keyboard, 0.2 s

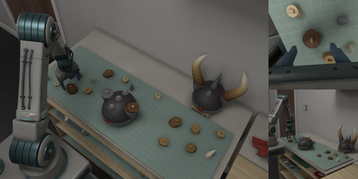R -318 967 763, 0 100 0, 70 0 71, 83. Base. Camera 1042, 1 80 60, 100 -2 0

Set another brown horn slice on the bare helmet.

> a4 f4 w3
